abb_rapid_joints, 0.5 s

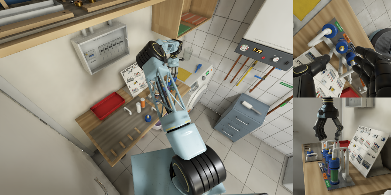R joints -12 70 -55 69 56 68 140, 877 -206 258, 0 -1 -100, -100 6 0, 66, tips 0 -46 176, 30 43 178, 0 44 178, -30 43 178. Torso joints 780. Camera 14 189 1045, 61 -12 -78, -19 -98 0
MoveAbsJ [-12.3,70.1,-55.0,68.5,56.1,67.6,140.4], vmax, fine, tool0;
g_MoveTo 66.0;
Set_thumb [0.0,-45.5,175.8];
Set_index [30.3,43.1,178.0];
Set_middle [0.0,43.7,178.3];
Set_ring [-30.3,43.2,178.1];
Set_torso [779.8];

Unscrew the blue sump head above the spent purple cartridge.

MoveAbsJ [-11.2,73.7,-52.3,67.7,57.3,63.9,139.3], vmax, fine, tool0;
g_MoveTo 66.2;
Set_thumb [0.0,-45.3,175.8];
Set_index [30.3,43.8,178.0];
Set_middle [0.0,44.2,178.3];
Set_ring [-30.3,43.4,178.1];
